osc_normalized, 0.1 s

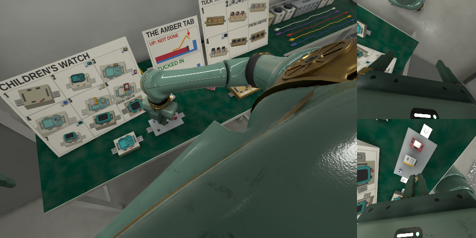R 368 -243 64, 0 0 -100, -93 -37 0, 9. L 411 221 237, 0 0 -100, 0 100 0, 110. Base. Camera 92 -49 627, 36 -37 -86, -72 -70 0

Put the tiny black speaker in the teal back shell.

[0.032, 0.087, -0.001, 0.000, -0.001, -0.114, 0.86, 0.000, 0.000, 0.000, 0.000, 0.000, 0.000, -1.00, 0.000, 0.000, 0.000]
